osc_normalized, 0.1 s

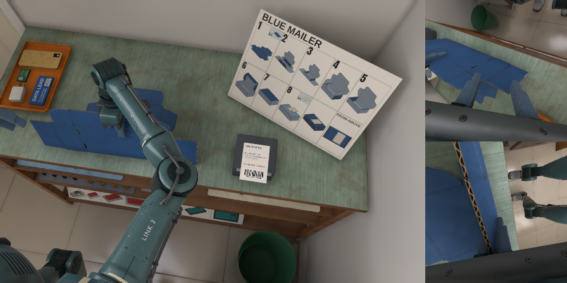R 506 -86 128, -26 -1 -96, -96 -6 27, 3. L 447 175 186, 3 -57 -82, -5 82 -57, 50. Base. Camera 156 -402 984, 40 7 -92, 19 -98 1

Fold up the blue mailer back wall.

[0.036, 0.002, -0.011, -0.004, 0.072, 0.003, 1.00, 0.000, 0.000, 0.000, 0.000, 0.000, 0.000, 0.10, 0.000, 0.000, 0.000]
